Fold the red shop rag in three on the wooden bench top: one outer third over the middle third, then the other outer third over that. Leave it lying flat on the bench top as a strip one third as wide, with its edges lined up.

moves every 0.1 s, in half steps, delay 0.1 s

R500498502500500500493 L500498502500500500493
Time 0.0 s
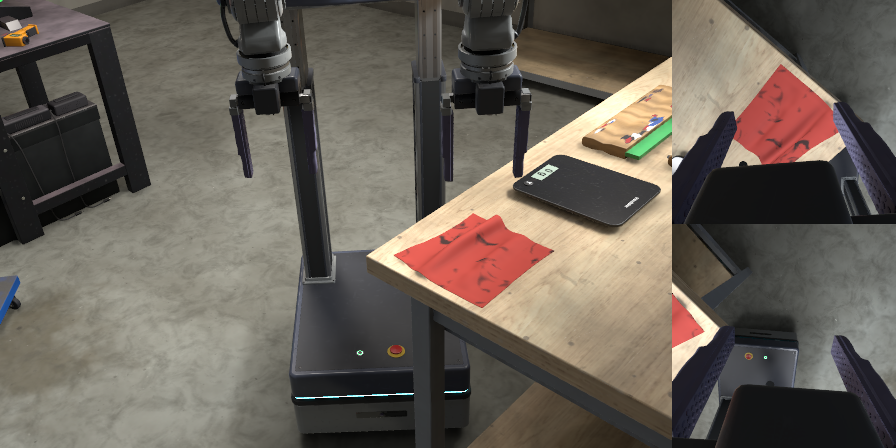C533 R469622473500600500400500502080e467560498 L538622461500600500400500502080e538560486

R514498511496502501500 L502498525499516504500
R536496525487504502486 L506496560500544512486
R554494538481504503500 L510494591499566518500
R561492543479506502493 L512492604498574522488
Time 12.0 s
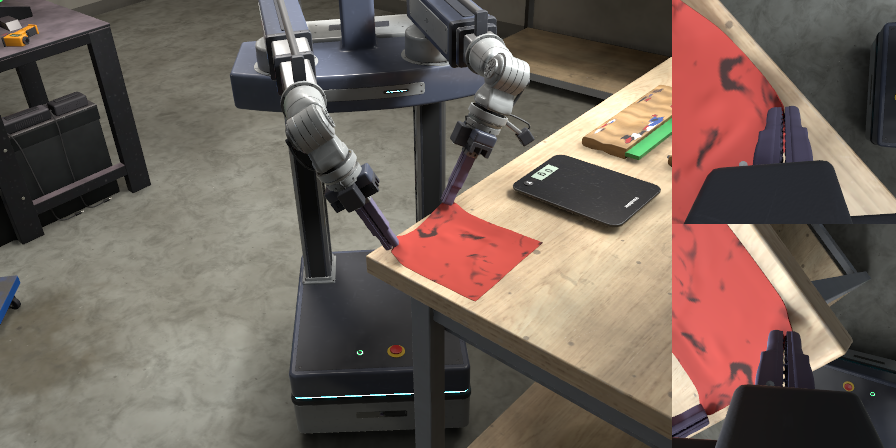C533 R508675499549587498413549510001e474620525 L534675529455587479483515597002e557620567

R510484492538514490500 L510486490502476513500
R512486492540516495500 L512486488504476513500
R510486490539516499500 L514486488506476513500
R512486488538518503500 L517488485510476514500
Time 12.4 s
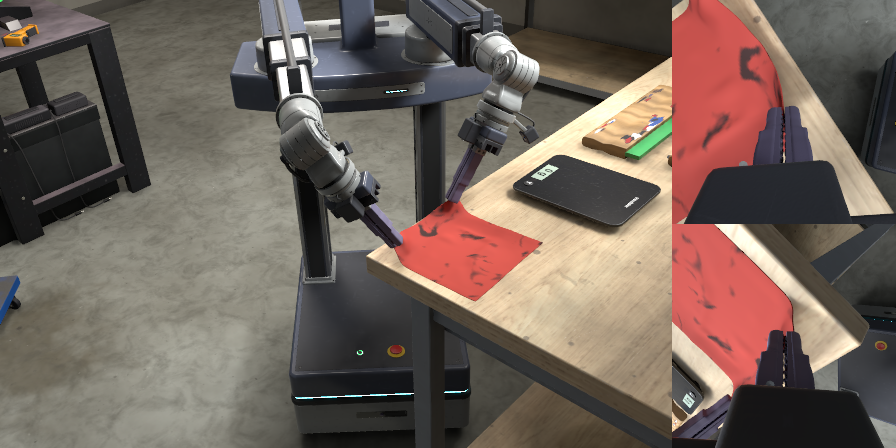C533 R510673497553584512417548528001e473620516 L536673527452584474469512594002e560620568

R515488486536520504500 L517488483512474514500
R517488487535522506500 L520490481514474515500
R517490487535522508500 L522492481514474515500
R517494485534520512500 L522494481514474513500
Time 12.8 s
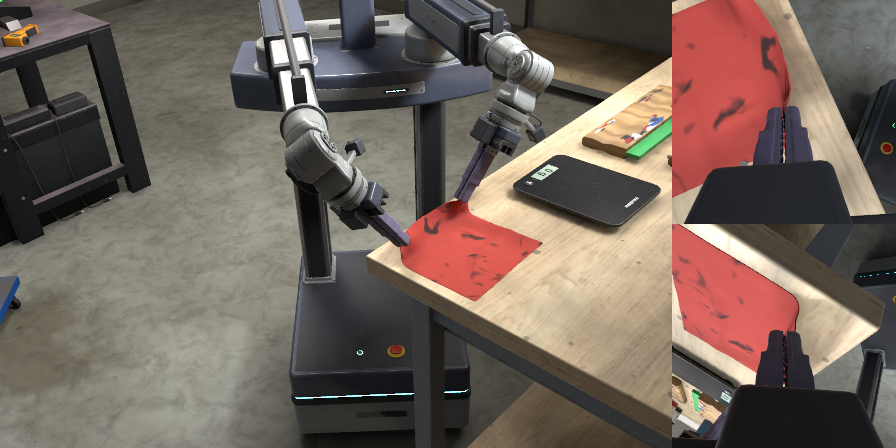C533 R513671494553581526422534552001e477620503 L540671524448581472452499587002e566620565

R519496483532520516500 L522496479514472511500
R519498483531520520500 L522498479516472511500
R517498485529520521500 L522498479517474509500
R517500485526522525500 L522500479519474507500
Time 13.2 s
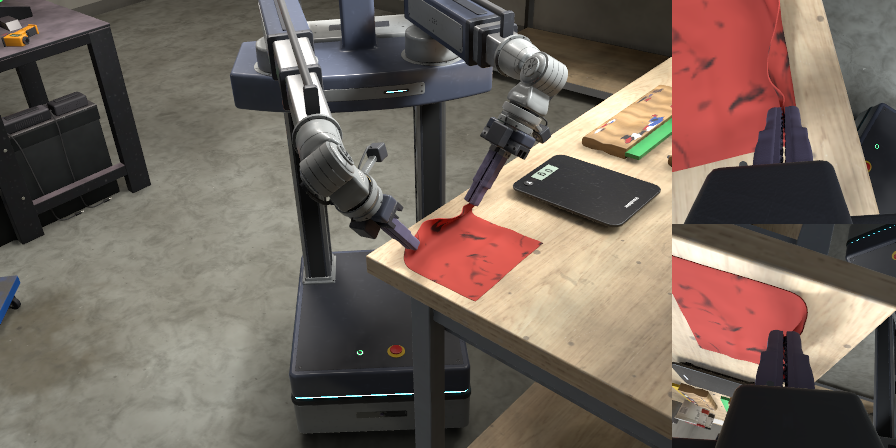C533 R516671491548580535426516565001e481620495 L544671520448580471439488578002e569620563

R517502485524522527500 L522502481519474505500
R517504485521522528500 L522504481520474503500
R515506484519522530500 L521506483522474504500
R517508487515522529500 L519508483526474504500
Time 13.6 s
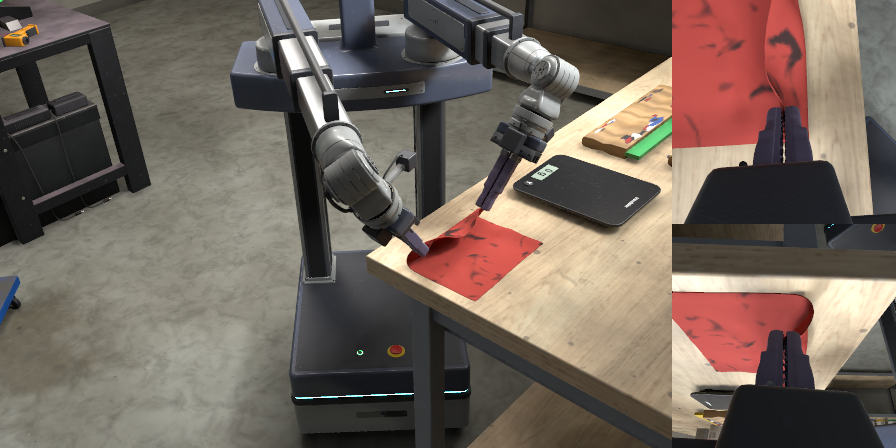C533 R519672488540582542435493576001e488620488 L548672516450582473427477565002e572620558

R514510488511524528500 L517510483532476506500
R512512488509524530500 L517512485534476502500
R512512490507524532500 L515514486535476500500
R510514490504526533500 L512514488533474496500
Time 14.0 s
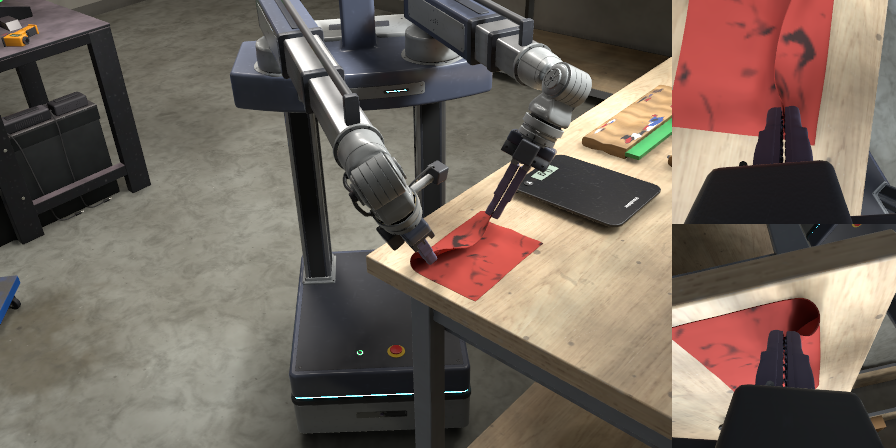C533 R523674485528586543453473584001e499620483 L552674513452586483418463543002e574620547

R510516492500526533500 L510516490530474493500
R507518493492522531500 L510518492523476486500
R505520495487518526515 L509520494516480480514
R502512498487510518500 L505512497509488483500
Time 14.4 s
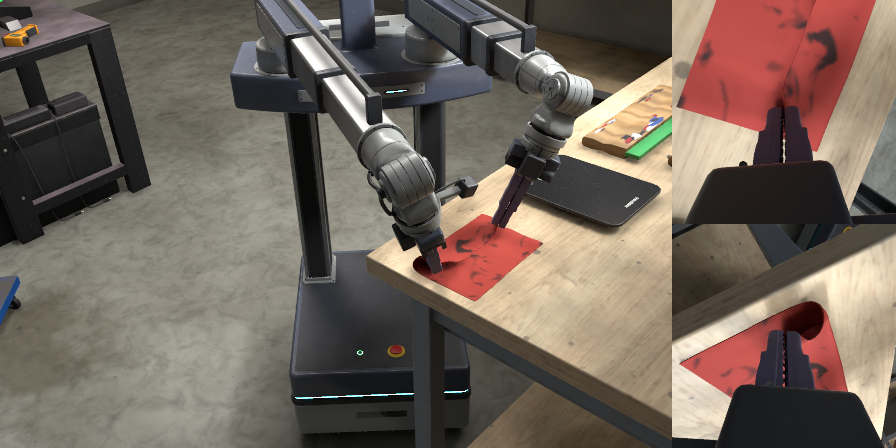C533 R524677484517591538471468590001e505620484 L554677511459591490411463525002e573620542

L502504498
R500498500498502502500
hold
hold
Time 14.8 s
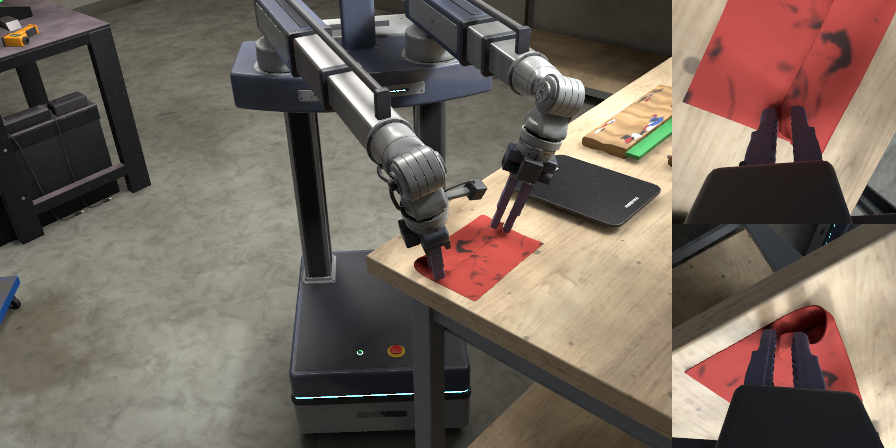C533 R525679484514593534476470592016e508620487 L555679510465593491408467521016e570620540

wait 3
R500488502510500490500 L498488502490498510500
R500476500520502479500 L500476502478496519503
R503468494519506471500 L504468499468494519500
R510470488513510470512 L512470492465490512513
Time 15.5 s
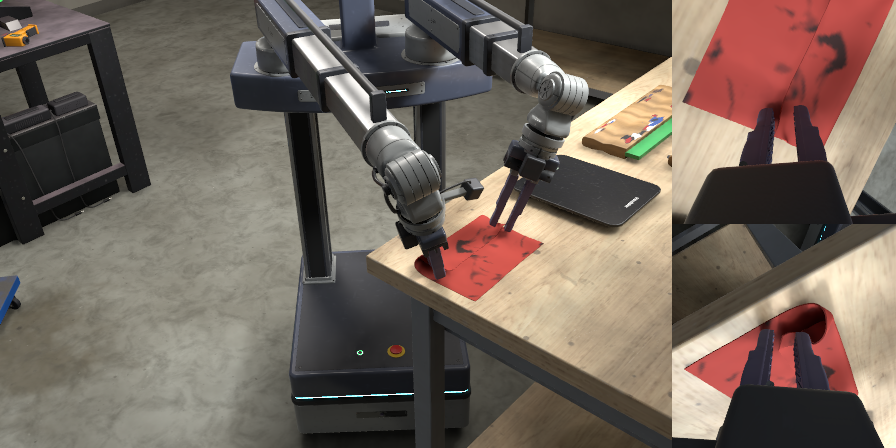C533 R525677484519590539474467591016e505620484 L555677510460590485410463522016e573620544

R520480477499516473500 L523480484468482498500
R533490463488522476516 L535490476472476487505
R541496454477526480500 L544496471479472478500
R544500449474526483500 L546500468484472475500
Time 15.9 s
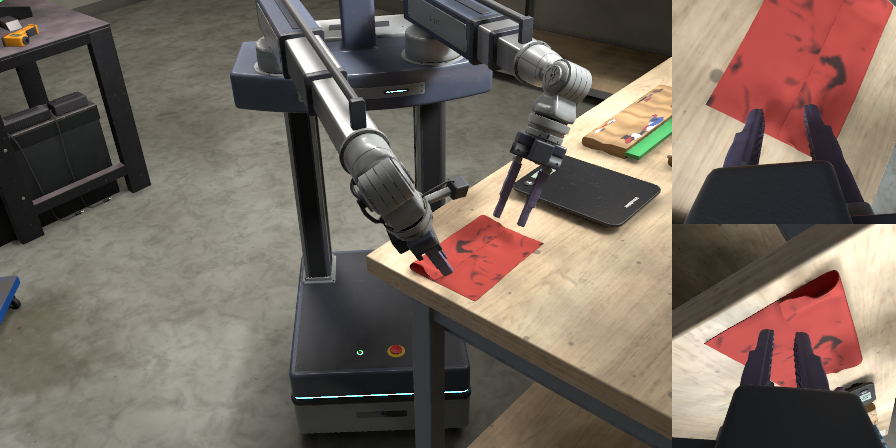C533 R528673479538584538477469592017e498620480 L559673508461584463408466520032e575620554

R539506452473524493500 L544506471491474470500
R533510461472522499500 L535510476498478467500
R523512472471518505500 L525512482502480466500
R518508481471514505500 L519508487506484467500
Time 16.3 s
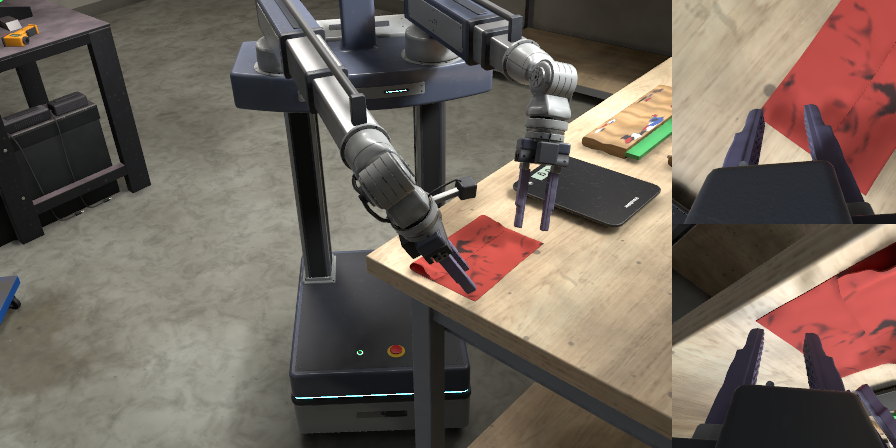C533 R536675470548587513492489599032e500620487 L568675502487587453401487504032e567620555

R508504489481510505500 L509504494504490478500
hold
L500498502
hold
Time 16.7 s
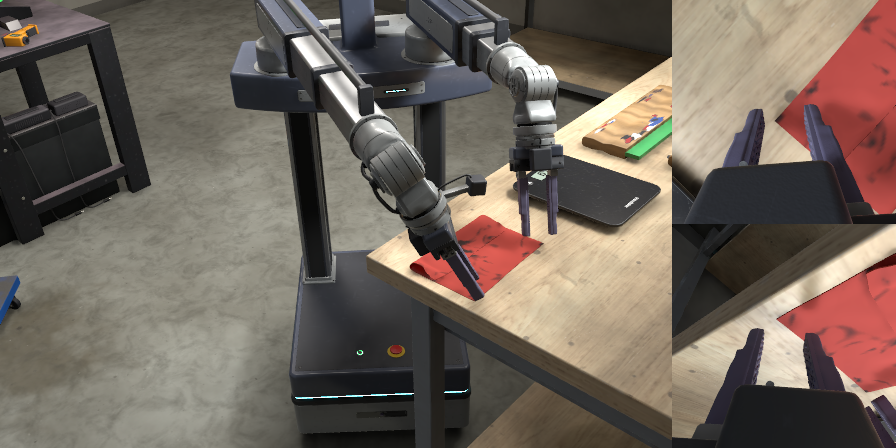C533 R538676468546589501498500600032e502620491 L569676500500589454400500498032e563620553

R500498502
hold
L500500500500500498500
R500502502499500504500 L500504500504500499500
R500508500498500510500 L498508500510500500500
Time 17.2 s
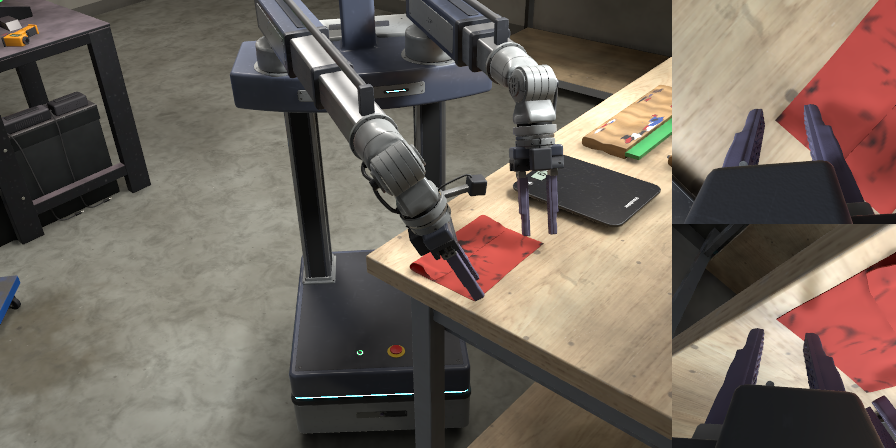C533 R538676468546589501498500600032e502620491 L570676500501589454400500498032e563620553

R500512500498500514500 L498510500512500500500
R500510500500500514500 L500510498514500500500
R498510502499500516500 L500510500516500499500
R498510500499500518500 L500510500518498499500
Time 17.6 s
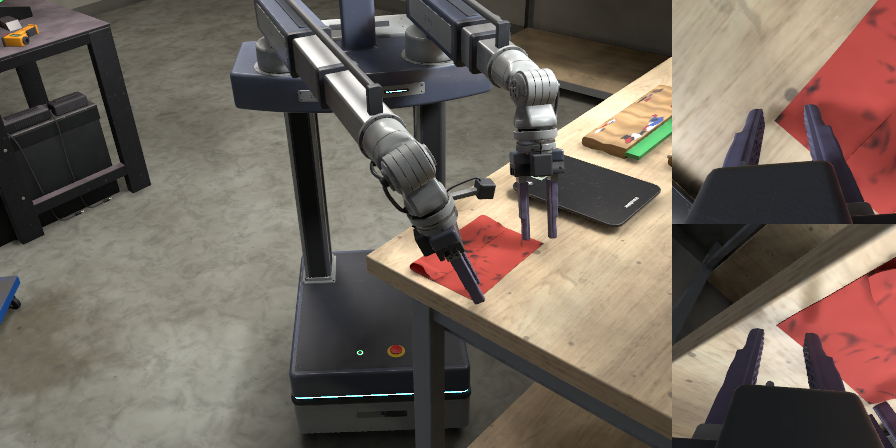C533 R538678468539592500498500600032e506620491 L569678500501592461400500499032e563620549

R500510502499500516500 L500510502516500499500
R500506502500500514500 L500506500514500500500
R498504502500500510500 L500504502510500500500
R498502500501500508500 L498502502508500501500
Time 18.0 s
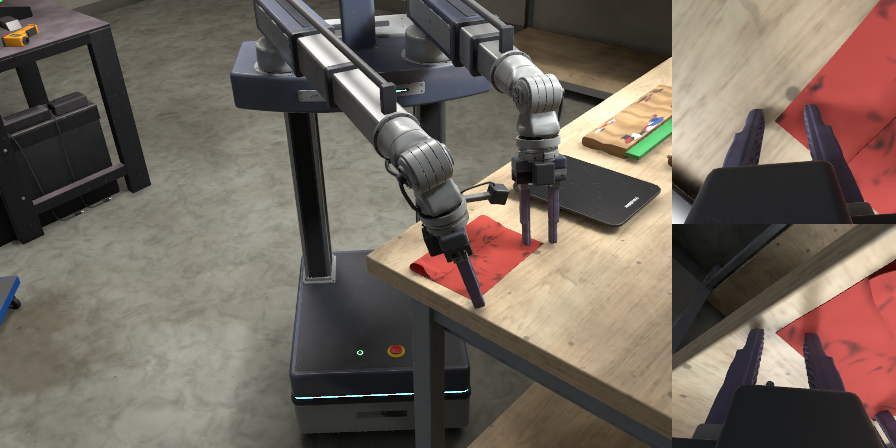C533 R538680468528596500498501600032e512620491 L570680500501596472400501498032e564620542

L498502502504500501500
hold
hold
hold
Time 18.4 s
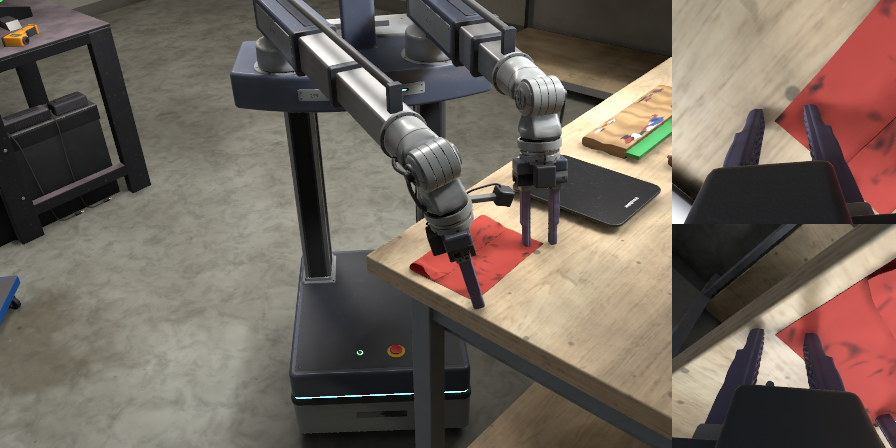C533 R538681468526597501498500600032e513620491 L570681500501597474400500498032e564620541

R498500500498500500493 L500500500500500500493
hold
hold
hold
hold
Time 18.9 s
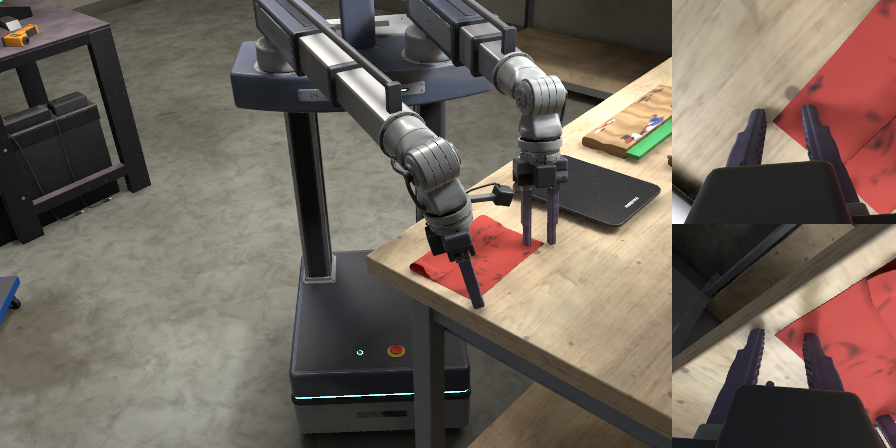C533 R538681468526596501498500600026e513620491 L569681500500597474400499498025e564620541

hold
R500500498498498502490 L498500500500500498490
R499500504 L494500499
R499500506498500502491 L492500501500500498492
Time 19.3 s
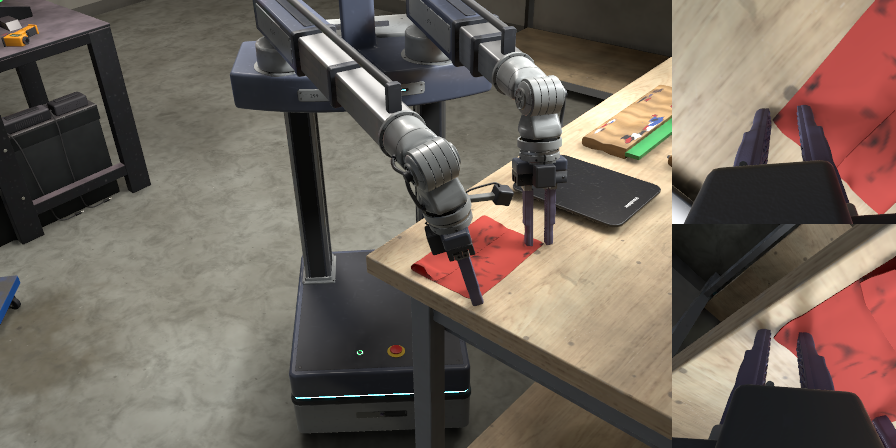C533 R538681469526596501498500600017e513620491 L569681500500596474400499498017e564620541

R499500508500500500492 L488500500500500498492
R499500506 L488500500
R499500508498500500495 L488500498502500498495
R498500510 L490500498
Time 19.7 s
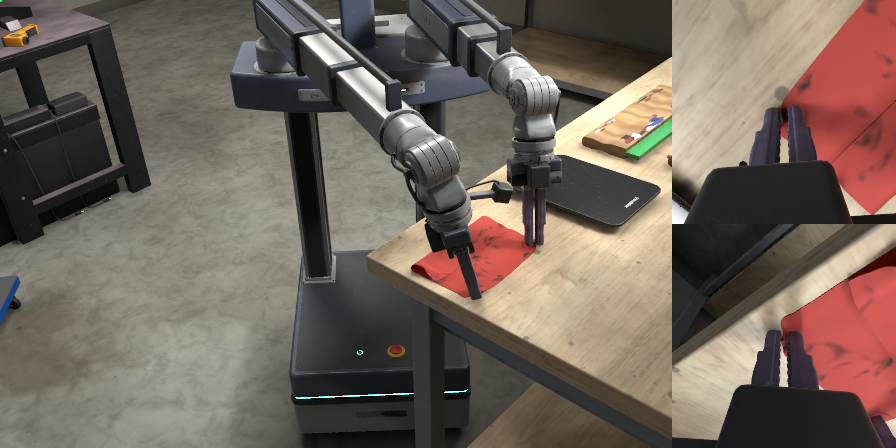C533 R538681470526597501498500600005e513620493 L567681500501596474400500498006e562620541

L494500499
hold
hold
hold
R500500500500500498500 L496498499498500502500
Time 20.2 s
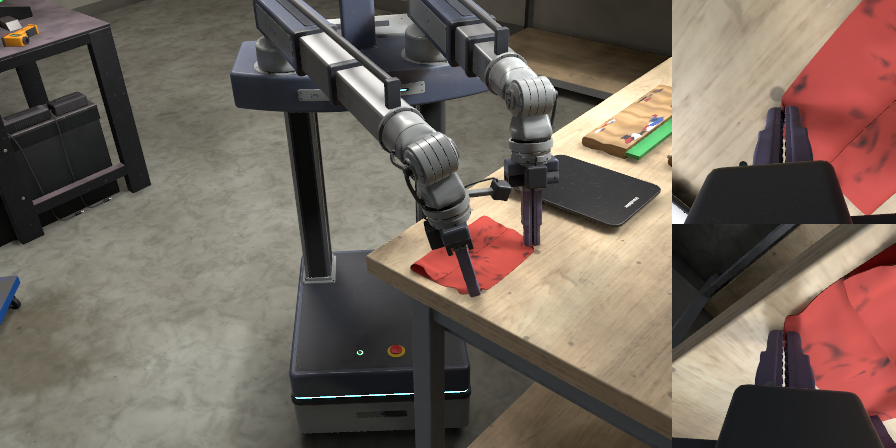C533 R538681471526597500498501600002e513620495 L566681500502597474400501498002e561620540

R500496500501500492500 L496494499492500501500
R500490500501500484500 L496490499484500501500
R500484500501498480500 L498484500480500500500
R500484502501500482500 L500484502482500499500
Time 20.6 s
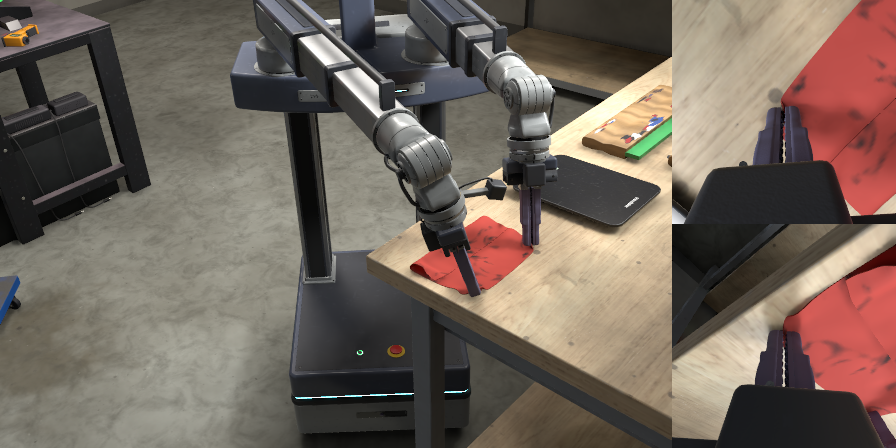C533 R538680471532595500498501600002e511620495 L566680500501595468400500498002e561620543

R500488502500500488500 L500488502
hold
hold
hold
